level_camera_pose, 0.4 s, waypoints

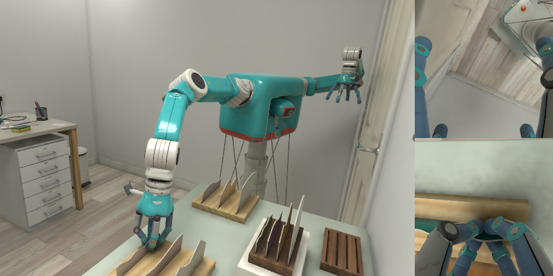R -112 413 517, -9 98 -17, 95 14 29, 7, tips 0 -9 123, 9 0 124, 0 11 124, -10 0 124. L 676 131 1266, 0 100 0, -70 0 -71, 126, tips 0 73 123, 73 0 123, 0 -73 123, -73 0 123. Base. Camera 451, 1 28 96, 100 -5 0
R472603379491598483595514529007t500500500i500500500m500500500r500500500 L669533567500600500430500429126t500500500i500500500m500500500r500500500 B500500500

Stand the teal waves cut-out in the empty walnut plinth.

R472601379491598483595514529000t500511495i483500490m500484492r517500490
